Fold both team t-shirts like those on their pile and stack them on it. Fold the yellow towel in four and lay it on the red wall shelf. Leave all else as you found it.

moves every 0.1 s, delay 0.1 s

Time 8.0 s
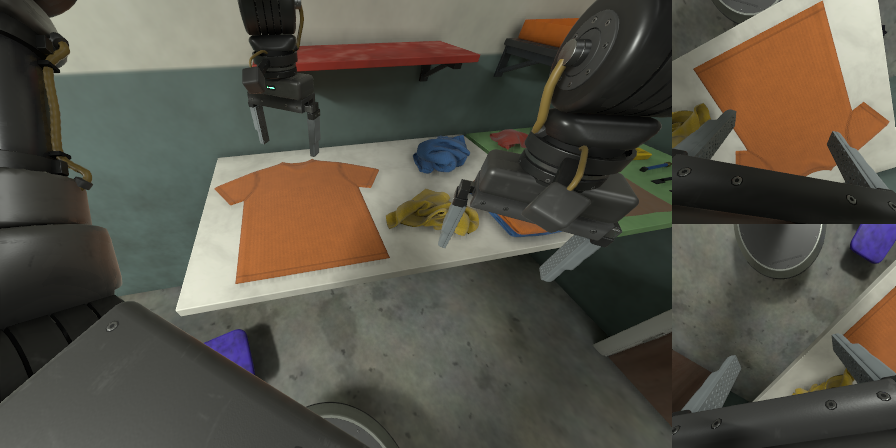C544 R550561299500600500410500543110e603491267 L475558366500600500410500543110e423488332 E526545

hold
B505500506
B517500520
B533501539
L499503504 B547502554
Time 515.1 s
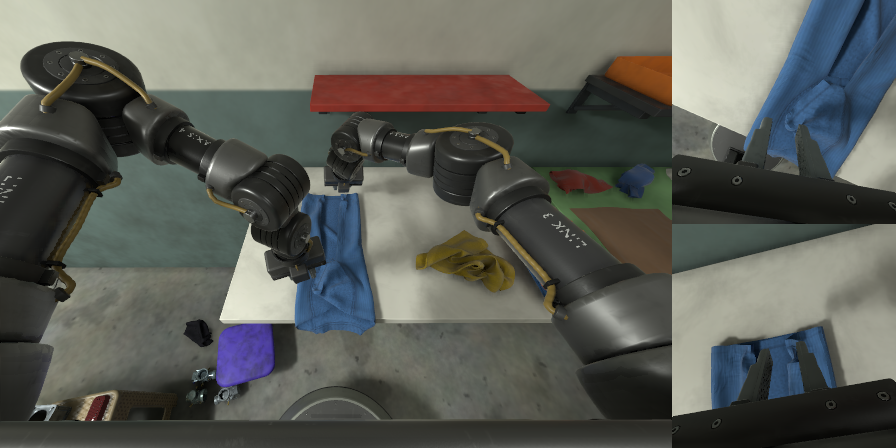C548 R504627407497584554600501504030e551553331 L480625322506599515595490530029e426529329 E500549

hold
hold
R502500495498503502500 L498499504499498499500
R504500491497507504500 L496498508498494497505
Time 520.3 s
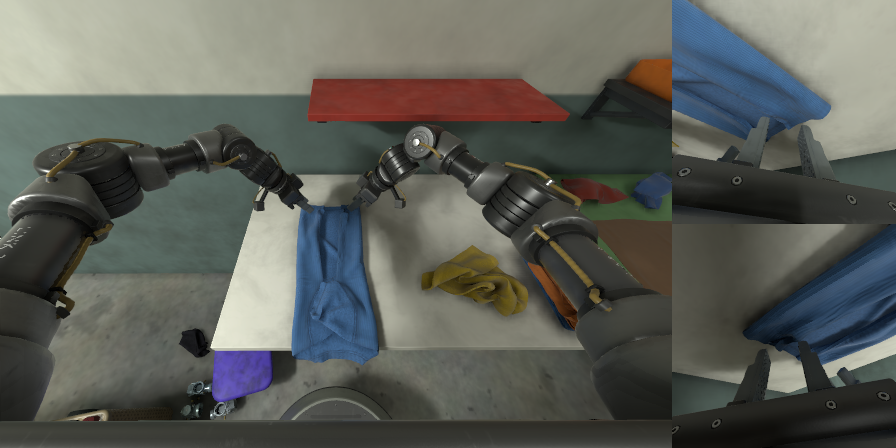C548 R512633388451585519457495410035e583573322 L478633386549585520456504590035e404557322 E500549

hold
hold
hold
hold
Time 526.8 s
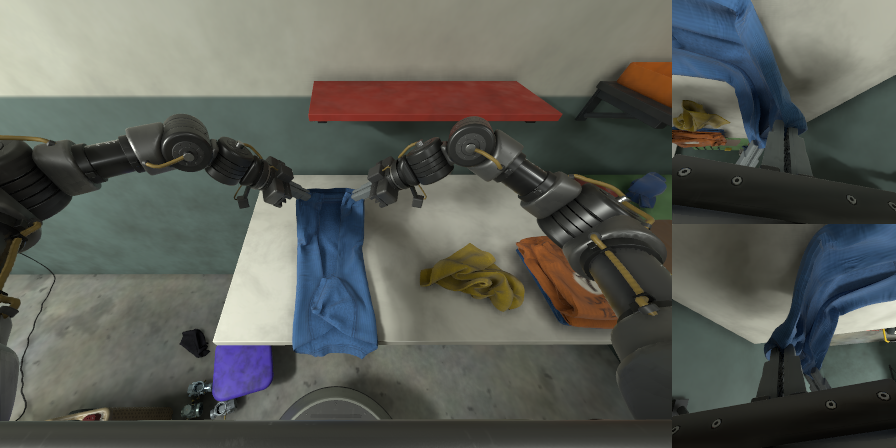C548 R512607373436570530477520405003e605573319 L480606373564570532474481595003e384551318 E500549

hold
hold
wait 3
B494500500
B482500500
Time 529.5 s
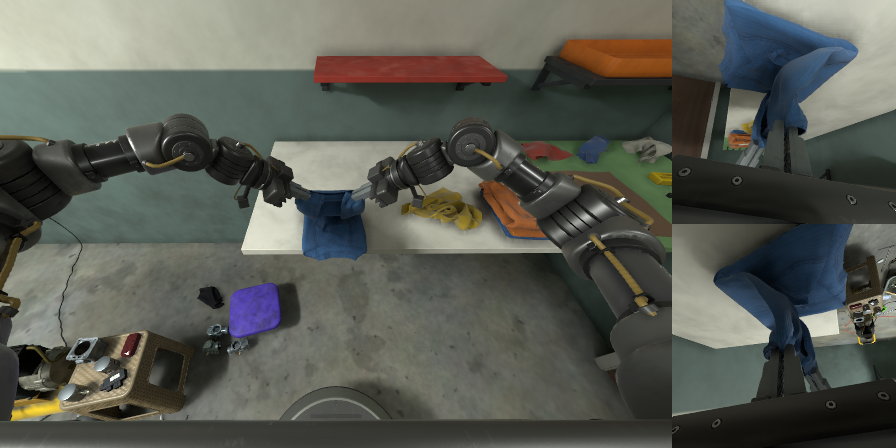C548 R512607373436570530477520405003e605574320 L480606373563570532474480595003e384551318 E500549

hold
hold
hold
R500504497502497499500 L501505496502503501500
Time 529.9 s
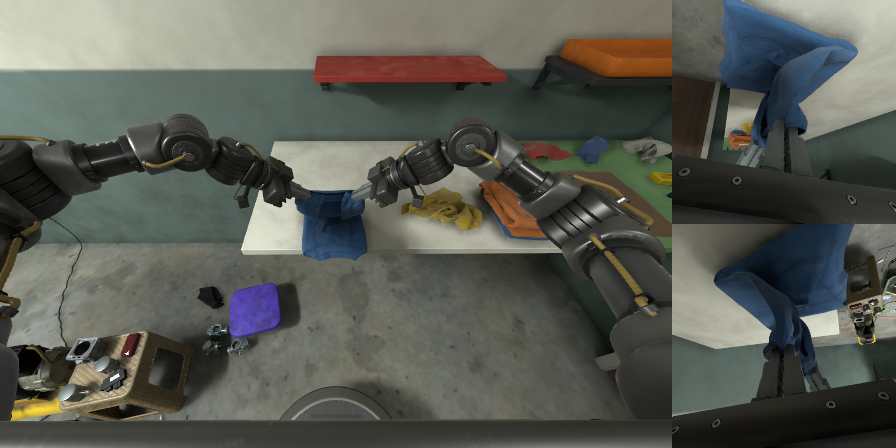C548 R512607373436570530477520405003e605574319 L480606373564570532474481595003e384551318 E500549

R501510493503493497500 L502511493503507503500
R502517489505488495500 L503518490505511505500
R502520487506485494500 L503521488506514506500
R502521486507484494500 L503523487507516507500
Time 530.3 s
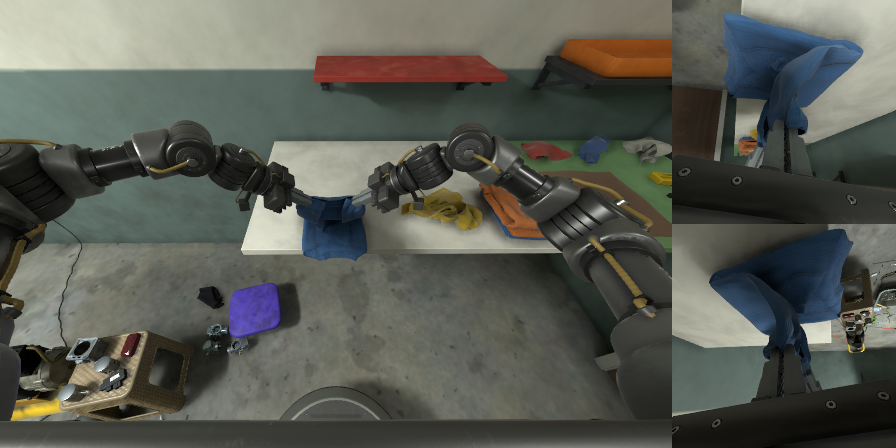C548 R512612370436572527488525404003e606575319 L481611370563572529485475596003e384552318 E500549

R501521486507484493500 L503522487507516507500
R501521487506486493500 L503522488506514507500
R500522488506488493500 L502523488506512506500
R501523488505490494500 L501523488505510507500
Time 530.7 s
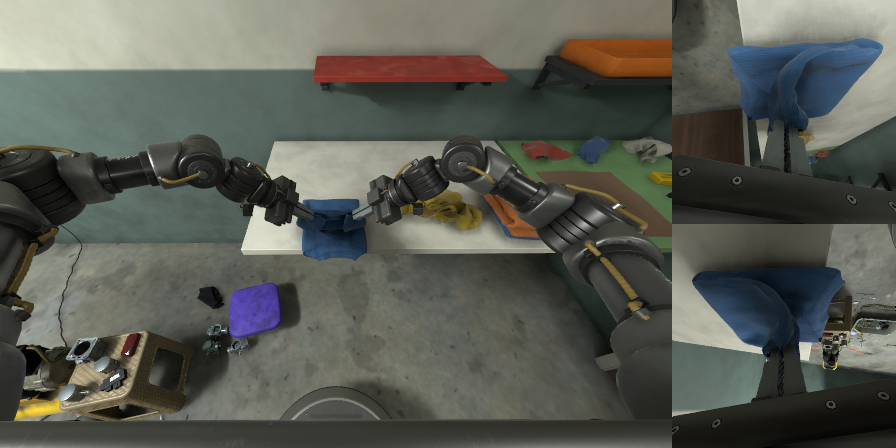C548 R512620365438575520510533406003e606577318 L482620365562575522507466594003e386555319 E500549

R501524488505491493500 L500524487505509507500
R501524489505493493500 L500523489505507507500e506504503
R500524490506493493500 L499524490506507507500e506504503
R501520492506495494500 L499520493505505506500
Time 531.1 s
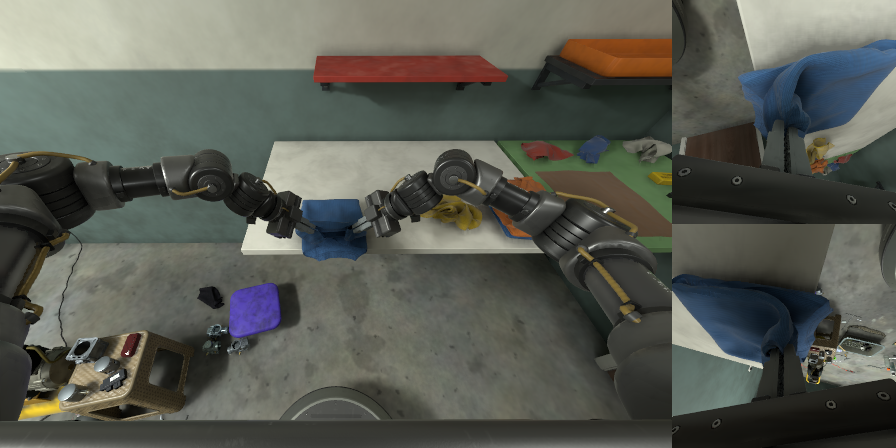C548 R513630361442580519524538411003e605579317 L482629360557579521521461590003e388557320 E500549

R501513495504497496500 L499514495504503504500
R501507497502499498500 L500507497
L500502498501501501500
hold
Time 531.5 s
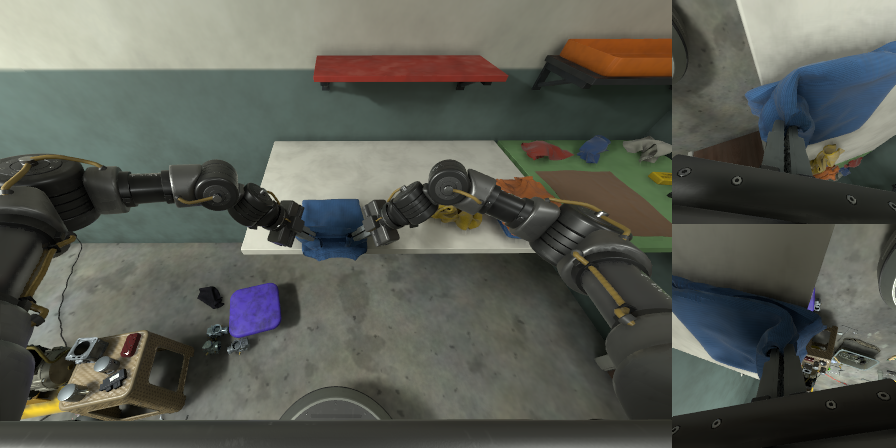C548 R513634359446581521529542414003e605581317 L482634359554581522526458587003e390559320 E500549

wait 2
L500500500
hold
R500500497501500500500 L500500497
R500501495 L500501494501500500500
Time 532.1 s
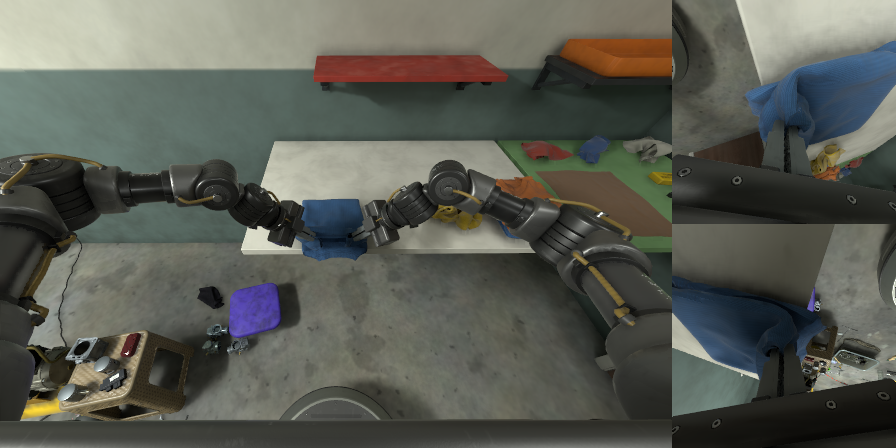C548 R513634359446581521529542414003e605582317 L482634359554581522527458587003e390559321 E500549

R500502491502500500500 L500502491503500500500
R499502490503500500515 L501502489503500500514
R499502488504500500504 L500502489503499500504
R500501489503500500509 L500501490503499500509
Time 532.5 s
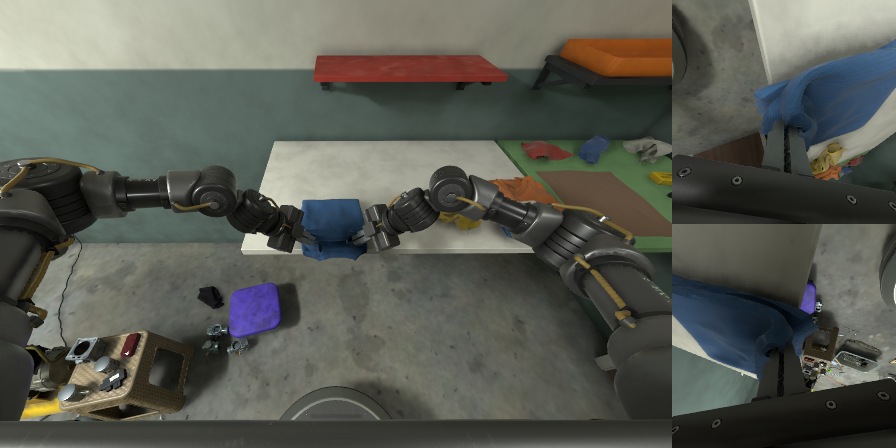C548 R513635356446580524529544415003e606583315 L482635355554580525527456586003e388560320 E500549

R501501491503501501500 L500501491503499499500
R501500493502501501507 L501501492502499499514
R500500492502502501500 L501501491502498499500
R499499490502503501503 L502500490503497499504
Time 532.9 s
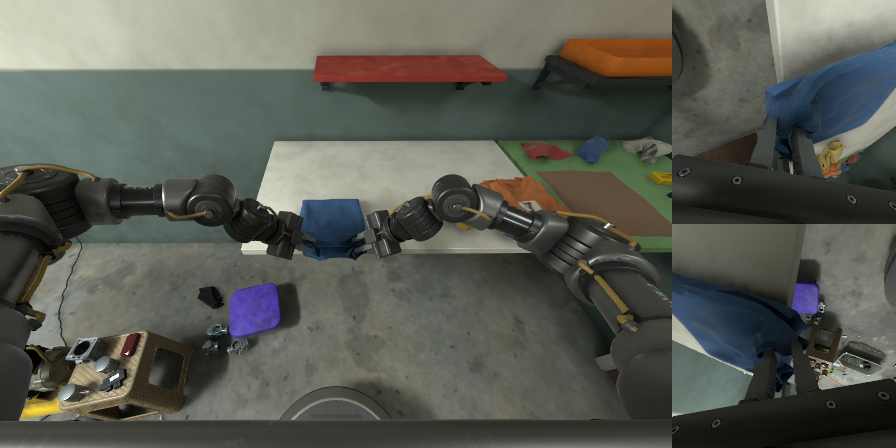C548 R513635353445579527527547416019e609585313 L482635352554579528525453585019e387561318 E500549

R499499487503504501500 L502500487503496499500
R499498485504504501504 L502499485503496499503
R500496484504505502500 L501498484504495499500
R500494483505506502503 L500497482506494498503
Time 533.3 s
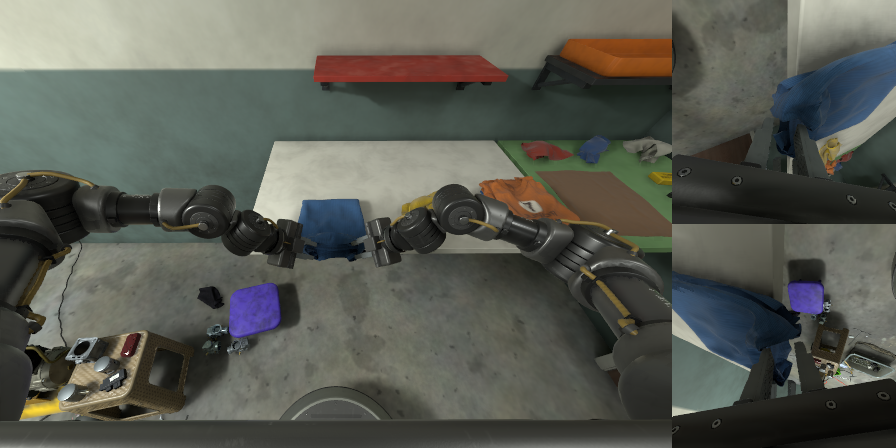C548 R513635348446577532523551417026e610587311 L483635348554577534520449584026e385563317 E500549

R500492481506507502500 L499494481506493498500e497506496
R500491480506506502500 L498491480506494498500e497502497
R501492484505505502500 L499491484505495498500
R502494490503504501500 L499494488504496499500
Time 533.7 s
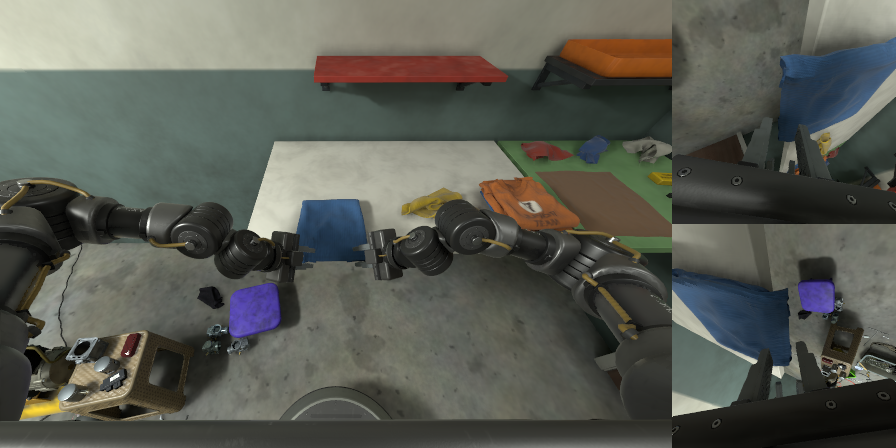C548 R513632340447573544514558420029e612590309 L483633339552572545511442580029e384566316 E500549

R501497495502502501500
L500499498500500500504
R500500500
L500499500500500500500
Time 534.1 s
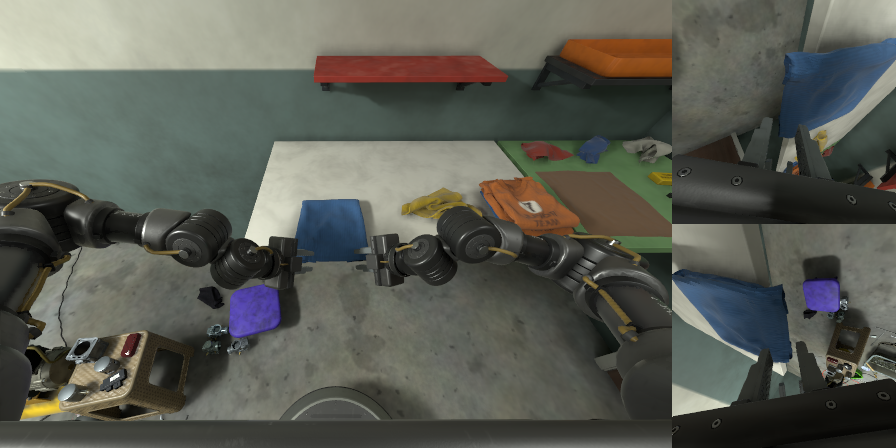C548 R513631338447571547511560421029e613590308 L482632337551571548509440579029e384567316 E500549

L500499500500500500497
hold
L500500500500500500500
hold
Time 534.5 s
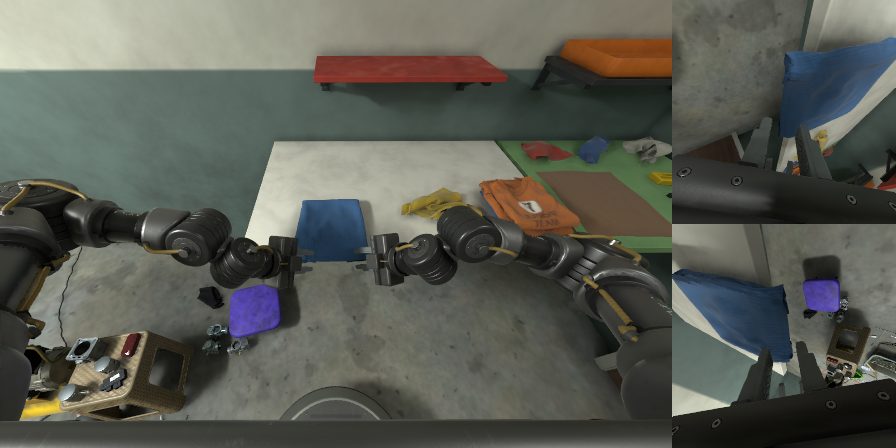C548 R513631338447571547511560421029e613590308 L482631337552571548509440580030e384566316 E500549

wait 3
R500503500502501500506 L499502501503499500506
R501505501505503500516 L498504502505497500515
R502508502508504500500 L497507503508496500500
R502508504511505500510 L496508505511495500525
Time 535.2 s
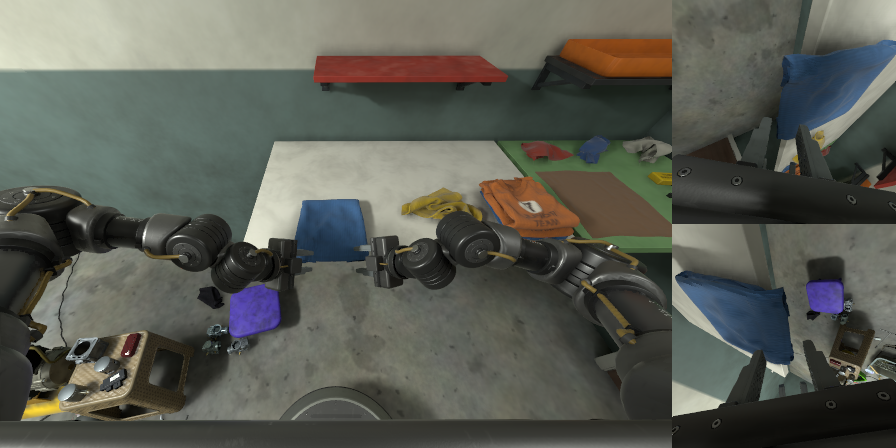C548 R513632339448569551509563423045e613592306 L482632338550569552507437577038e383569315 E500549

R502510505512506500500e506540464 L495509506512494500500
R501510505512506501509e504548453 L495509506512494500508
R502510506512506501500e499554443 L495509508512494500500
R504510508511506500500e493553441 L495510509511494500500
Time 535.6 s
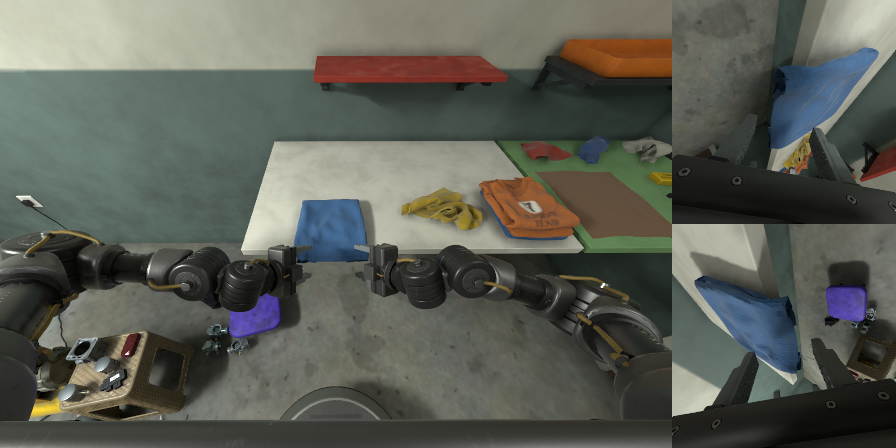C548 R514636340452560564504574433064e614606294 L481636340546560565502426567064e380585306 E500549

R505512512508505500500 L496511512
R504513515 L497512515504498500500
R502513518 L499512518
R500512519 L500513518
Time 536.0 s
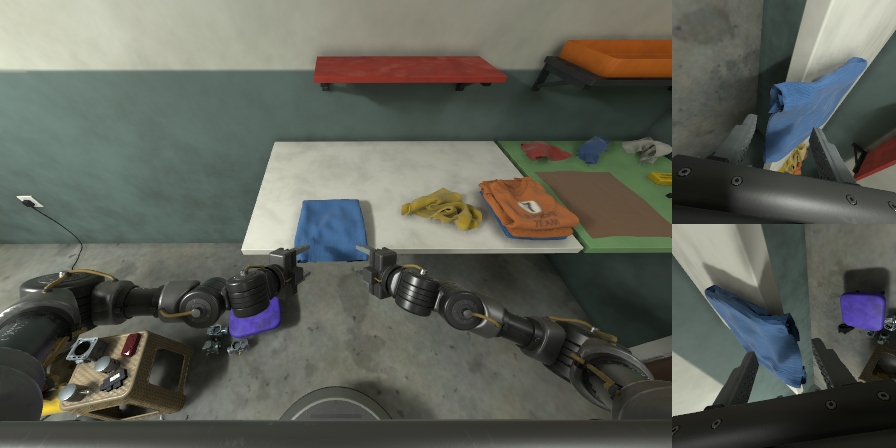C548 R515641345455555571501579439064e612620279 L479641345543555572500421561064e379601296 E500549

R499510518 L500511518
R498509516500500500500 L499509517
R499507513 L499507514
R500505510500500500494 L500505510500500500494
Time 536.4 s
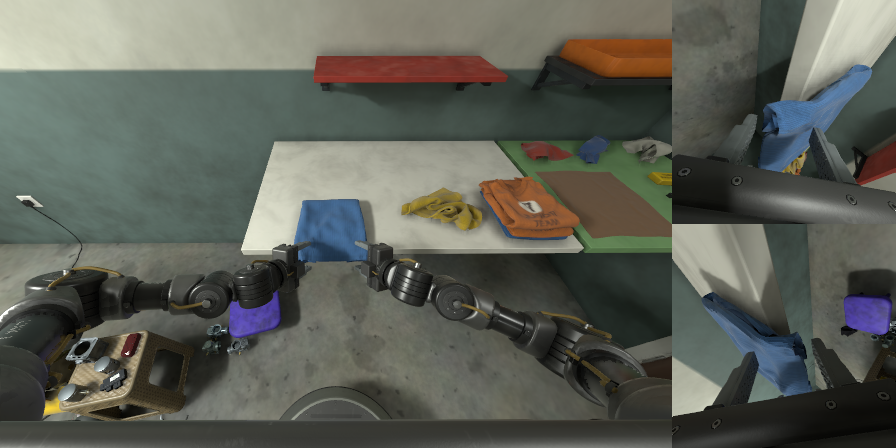C548 R515645352455554571501580439064e610621280 L479645352543555572500420561064e381601297 E500549

R500502507 L501503506
R500499505500500500483 L500500504500500500484
R500497505 L500498504
R500495505500500500490 L500496505500500500490
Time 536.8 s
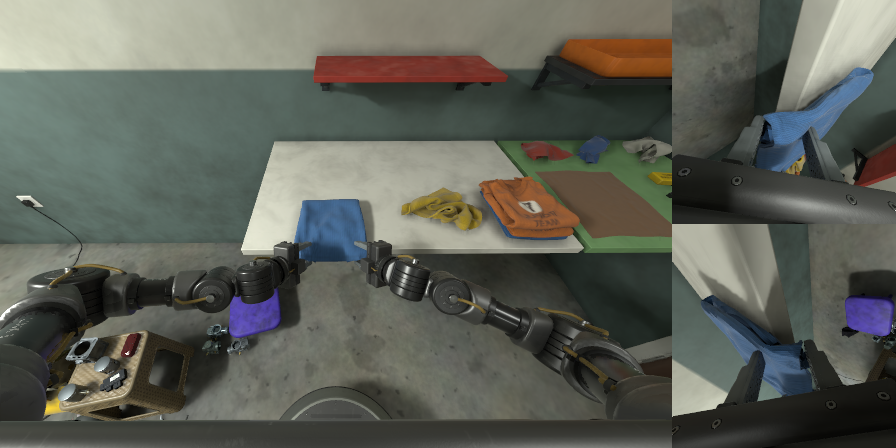C548 R515646355455554571501580439047e609620282 L479646354543555572499420561048e381600298 E500549

R500495505 L500496505
R500495505500500500490 L500495504500500500490
R501495505500500500490 L500494504500500500490
R501495504500500500490 L500494504500500500490
